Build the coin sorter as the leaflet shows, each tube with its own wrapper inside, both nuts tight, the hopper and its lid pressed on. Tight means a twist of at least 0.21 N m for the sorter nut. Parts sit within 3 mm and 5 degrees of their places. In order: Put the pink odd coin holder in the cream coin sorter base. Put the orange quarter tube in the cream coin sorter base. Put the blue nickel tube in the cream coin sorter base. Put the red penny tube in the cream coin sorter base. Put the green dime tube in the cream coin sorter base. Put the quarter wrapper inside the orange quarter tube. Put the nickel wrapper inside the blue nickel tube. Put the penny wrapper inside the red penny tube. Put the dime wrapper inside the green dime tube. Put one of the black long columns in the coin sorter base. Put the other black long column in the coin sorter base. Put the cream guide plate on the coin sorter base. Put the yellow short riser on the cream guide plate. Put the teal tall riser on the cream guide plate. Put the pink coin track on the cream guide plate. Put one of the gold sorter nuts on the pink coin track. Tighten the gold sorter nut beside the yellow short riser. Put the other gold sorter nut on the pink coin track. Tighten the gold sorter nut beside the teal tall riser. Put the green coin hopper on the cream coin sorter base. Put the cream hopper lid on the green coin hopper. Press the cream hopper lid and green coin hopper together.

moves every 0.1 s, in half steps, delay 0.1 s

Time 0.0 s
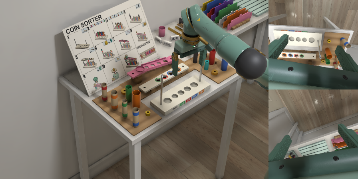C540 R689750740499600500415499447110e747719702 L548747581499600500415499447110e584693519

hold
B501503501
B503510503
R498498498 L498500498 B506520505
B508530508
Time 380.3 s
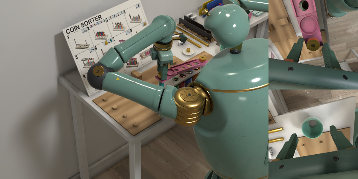C540 R603789685500600499565499424075e673740672 L524764595501600499524499403044e469734554

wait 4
L500500498500490500500
L500500498500466500500
L500498500500448500500
L502498500500440500500
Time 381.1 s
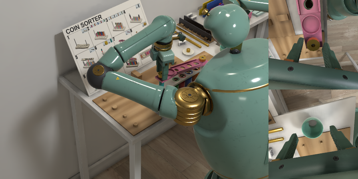C540 R603789685500600499565499424075e673740672 L523764595501600499540499408044e469732553

L502498498500438500500
L500498498500440500500
L500498498500440500500
L500500500500440500500
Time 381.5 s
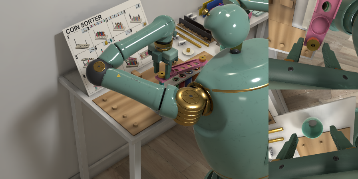C540 R603789685500600499565499424075e673740672 L523764594501600499577499436044e469727550

L502500500500440500500
L502498500500440500500
L500498498500440500500
L500498498500440500500
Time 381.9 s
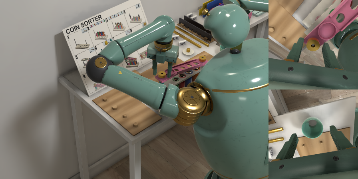C540 R603789685500600499565499424075e673740672 L523764594501600499597499478044e469721548

L500498500500440500500
L502498500500440500500
L502500498500440500500
L500500498500440500500
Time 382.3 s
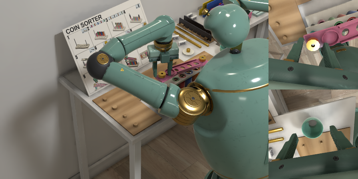C540 R603789685500600499565499424075e673740672 L523764594501600500597499524044e470716545

L500498500500440500500
L500498500500440500500
L502498500500440500500
L502498500500440500500
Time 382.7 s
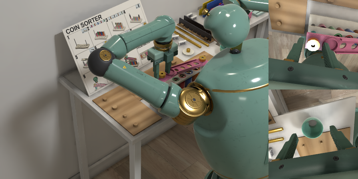C540 R603789685500600499565499424075e673740672 L523764593501600500576499565044e472711543

L500498500500440500500
L500500498500440500500
L502500498500440500500
L502498498500440500500
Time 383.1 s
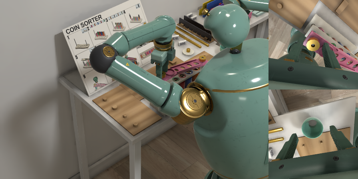C540 R603789685500600499565499424075e673740672 L523764593501600501544499590044e474705541

L500498500500440500500
L500498500500440500500
L500498500500440500500
L500500498500450500500
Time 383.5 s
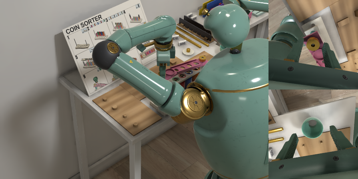C540 R603789685500600499565499424075e673740672 L524764593501600501494499600044e477700539

L500500498500472500500
hold
hold
hold
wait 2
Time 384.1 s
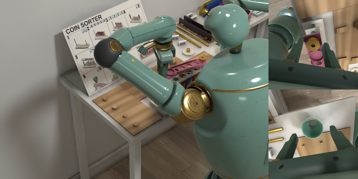C540 R603789685500600499565499424075e673740672 L524764593501600501475499597044e478698538

hold
L502498500500500500497
hold
L500500500500500500497
L500500498
L500498498500500500497
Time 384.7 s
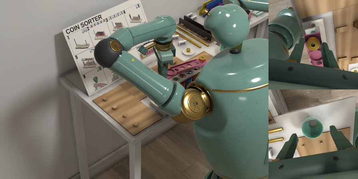C540 R603789685500600499565499424075e673740672 L524764593501600501476499597039e478698538

hold
L500500500500500500497
hold
L502500500500500500497
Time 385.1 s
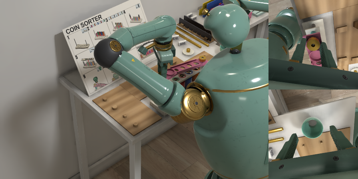C540 R603789685500600499565499424075e673740672 L524764593501600501476499597033e478698538

hold
L500498498500500500497
L500498498
L500498500500500502497
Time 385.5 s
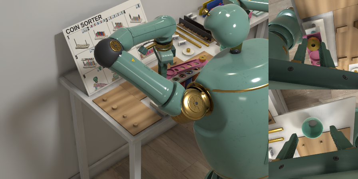C540 R603789685500600499565499424075e673740672 L524764593501600501476499597028e478698538

hold
hold
hold
L500498500500500500497
hold
hold
L500498498
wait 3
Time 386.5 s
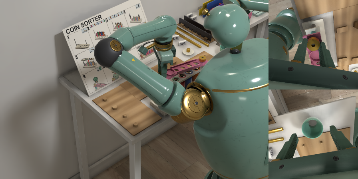C540 R603789685500600499565499424075e674740672 L524764593500600501476499597027e478698538

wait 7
L500498500
hold
hold
L500498500500504500500
L502498498500528500500
L502498498500558500500
L502498498500574500500
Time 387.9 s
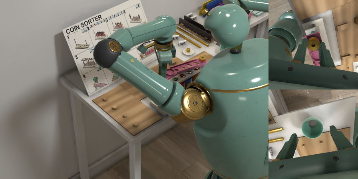C540 R603789685500600499565499424075e673740672 L524764593500600501490499600027e478699538

L500498500502578500500
L500498500502578500500
L500498500500578500500
L500498498500578500500
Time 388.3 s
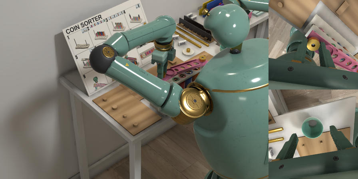C540 R603789685500600499565499424075e673740672 L523764593501600501548499588027e474706541

L502498498502578500500
L502498498502578500500
L502498498500578500500
L500498500500578500500
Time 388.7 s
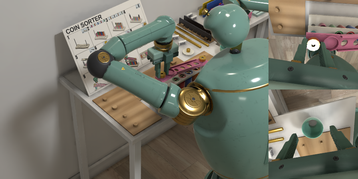C540 R603789685500600499565499424075e674740672 L523764593501600500589499546027e471713544

L500498500500578498500
L500498500502578498500
L502500500502578500500
L502500498502578500500
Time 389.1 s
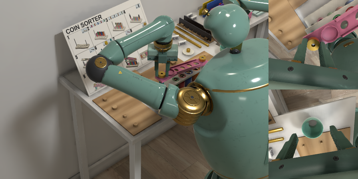C540 R603789685500600499565499424075e673740672 L523764594501600500600499495028e469720547

L502500498500578500500
L502500498500578500500
L502500500500578500500
L500498500500578500500
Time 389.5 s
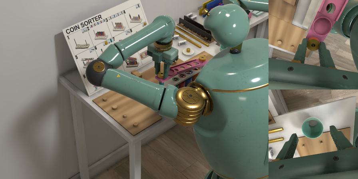C540 R603789685500600499565499424075e674740672 L523764594501600499580499440027e469727550

L500498500500578500500
L500498500500576500500
L502498500500552498500
hold
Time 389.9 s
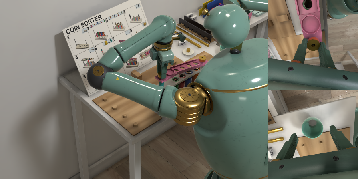C540 R603789685500600499565499424075e673740672 L523764595500600499528499404027e469733554

L502498498500502500500
hold
L502498500500500500517
hold
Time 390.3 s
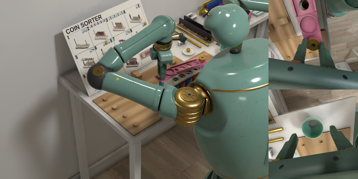C540 R603789685500600499565499424075e673740672 L523764595500600499524499403027e469734554

hold
L500500498
hold
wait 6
L500500500500490500500
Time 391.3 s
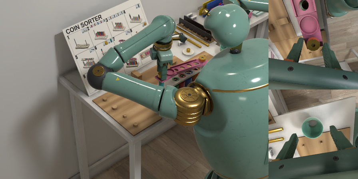C540 R603789685500600499565499424075e673740672 L523764595500600499524499403044e469734554

L502500500500466500500
L502498498500448500500
L502498498500440500500
L502498500500438500500
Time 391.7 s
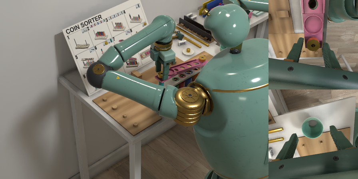C540 R603789685500600499565499424075e673740672 L523764595500600499545499411044e469731552

L502498500500440500500
L500498498500440500500
L500500498500440500500
L500500500500440500500
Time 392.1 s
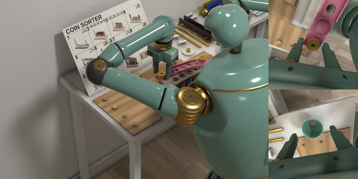C540 R603789685500600499565499424075e673740672 L523764594501600499584499446044e469725550

L502498500500440500500
L502498498500440500500
L502498498500440500500
L500498498500440500500
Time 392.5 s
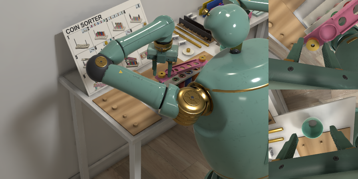C540 R603789685500600499565499424075e673740672 L523764594501600499599498489044e470720547

L500498500500440500500
L502500500500440500500
L502498498500440500500
L500498498502440500500
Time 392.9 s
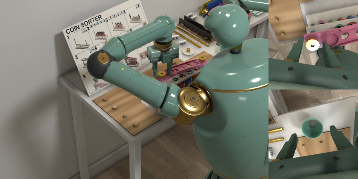C540 R603789685500600499565499424075e673740672 L523764594502600500594499535044e471714545

L500498498502440500500
L500500498500440500500
L500500500498440500500
L500498500500440500500
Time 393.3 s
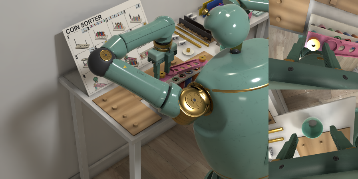C540 R603789685500600499565499424075e673740672 L523764593502600501568498573044e472709542

L502498500500440500500
L502498500500440500500
L500498500500440500500
L500498500500440500500
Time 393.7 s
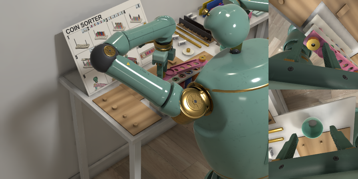C540 R603789685500600499565499424075e673740672 L523764593501600501528498596044e475704540

L500500500500440500500
L500500500500440500500
L502498498500450500500
L502498498500474500500
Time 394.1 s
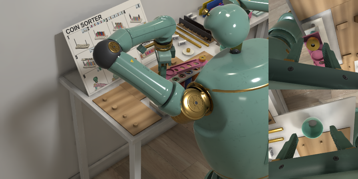C540 R603789685500600499565499424075e673740672 L524764593500600502483498599044e477699538

hold
L500500500500500500500
hold
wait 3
L500498498500500500497
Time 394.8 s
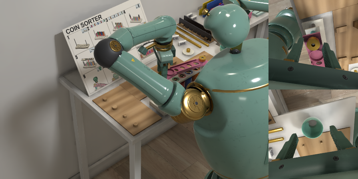C540 R603789685500600499565499424075e673740672 L524764593500600502476499597044e478698538

hold
L500498500500500500497
hold
L502500498500500500497
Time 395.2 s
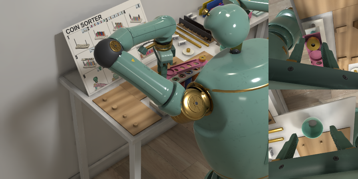C540 R603789685500600499565499424075e673740672 L524764593501600501476499597038e478698538

L502500498
L500500500500500500497
hold
L500498498500500500497
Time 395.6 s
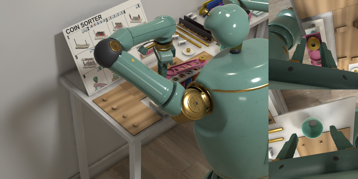C540 R603789685500600499565499424075e673740672 L524764593501600501476499597032e478698538

L502498498
L502500500500500500497
L500500500
L500500500500500500497
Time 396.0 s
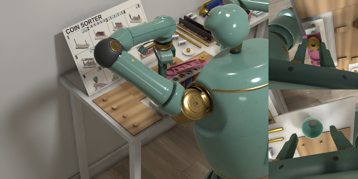C540 R603789685500600499565499424075e673740672 L524764593501600501476499597028e478698538

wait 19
L500500498500512500500
L502500498500544500500
L502500498500568500500
L502500500500578500500
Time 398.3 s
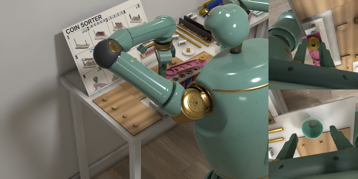C540 R603789685500600499565499424075e674740672 L524764593501600501491499600027e477700538

L500498498502580500500
L500498498502578500500
L500498500500578500500
L500498500500578500500
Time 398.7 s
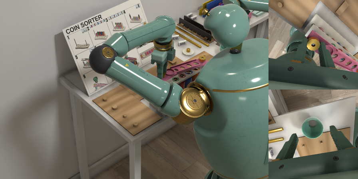C540 R603789685500600499565499424075e674740672 L523764593501600501548499588028e473707541

L500498500502578500500
L502498498502578500500
L502498498500578500500
L502498498500578500500
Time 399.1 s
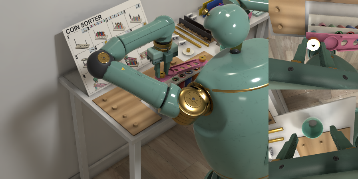C540 R603789685500600499565499424075e674740672 L523764593501600500585499552027e471714544

L502498498502578500500
L502498500502578498500
L500498500500578498500
L500498500500578500500
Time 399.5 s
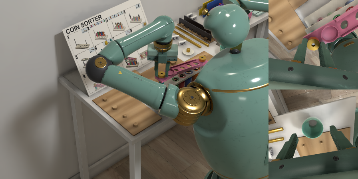C540 R603789685500600499565499424075e673740672 L522764594501600500600499495028e469721547

L500498500500578500500
L500498498500578500500
L500498498502578500500
L500498498502578500500
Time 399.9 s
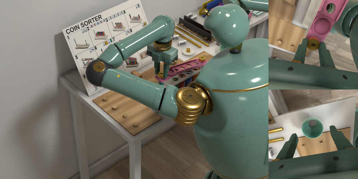C540 R603789685500600499565499424075e674740672 L522764594501600499580499440028e469728550

L502498498500578500500
L502498498500566500500
L502498500500536500500
hold
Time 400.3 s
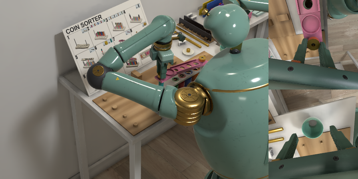C540 R603789685500600499565499424075e673740672 L523764595500600499533499406028e469733553

hold
L502498500500500500517
hold
hold
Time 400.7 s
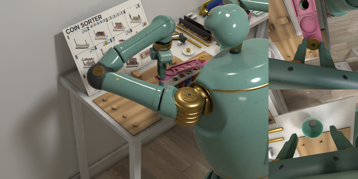C540 R603789685500600499565499424075e673740672 L523764595500600499524499403027e469733553

L500500498
hold
hold
hold
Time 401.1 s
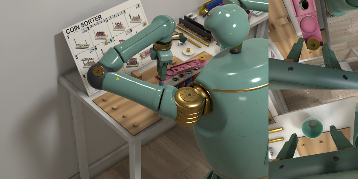C540 R603789685500600499565499424075e673740672 L523764595500600499523499403044e469733553

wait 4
L500498500500490500500
L502500500500466500500
L502500500500448500500
L502498498500440500500
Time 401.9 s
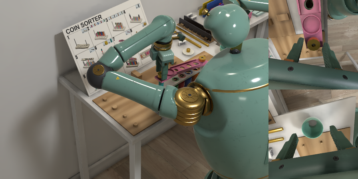C540 R603789685500600499565499424075e673740672 L523764595500600499540499408044e469732553

L502498498500438500500
L502498500500440500500
L500498500500440500500
L500498498500440500500
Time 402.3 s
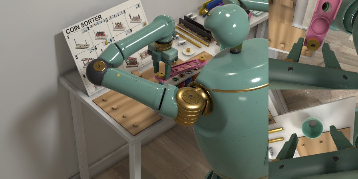C540 R603789685500600499565499424075e673740672 L523764595500600499577499436044e469726550

L502500498500440500500
L502500498500440500500
L500498500500440500500
L500498500500440500500
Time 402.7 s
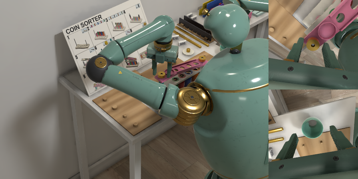C540 R603789685500600499565499424075e673740672 L522764594501600499596499472044e469721547

L500498498500440500500
L502498498500440500500
L502498498500440500500
L500500500500440500500
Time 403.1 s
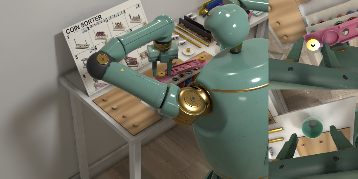C540 R603789685500600499565499424075e673740672 L522764594502600499598499518044e470715545

L500500500500440500500
L500498500500440500500
L502498500500440500500
L502498500500440500500
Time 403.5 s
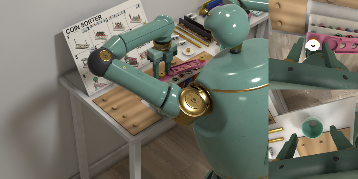C540 R603789685500600499565499424075e673740672 L522764593502600500576499564044e472711542

L502498498500440500500
L500498498500440500500
L500500500500440500500
L500500500500440500500
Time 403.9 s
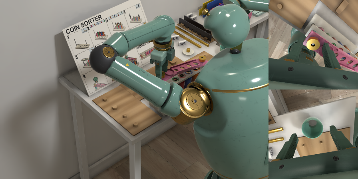C540 R603789685500600499565499424075e673740672 L523764593502600501540499592044e474706540

L502498500500440500500
L502498500500440500500
L500498500500440500500
L500498498500450500500
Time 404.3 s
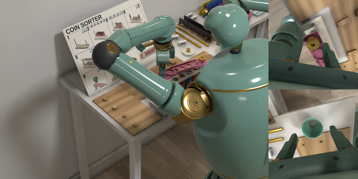C540 R603789685500600499565499424075e673740672 L523764593502600501500499600044e477701538

L500500498500474500500
L502500500500492500500
hold
L500498498
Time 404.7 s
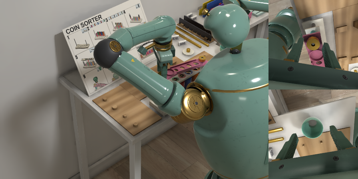C540 R603789685500600499565499424075e673740672 L524764593501600501476499597044e478698537

hold
hold
hold
L500500500500500500497
hold
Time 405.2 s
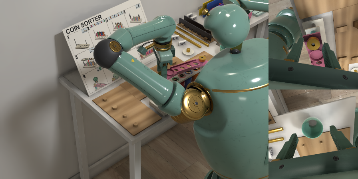C540 R603789685500600499565499424075e673740672 L524764593501600501476499597044e478698537

L500498498500500500497
hold
L502500500500500500497
L502500500
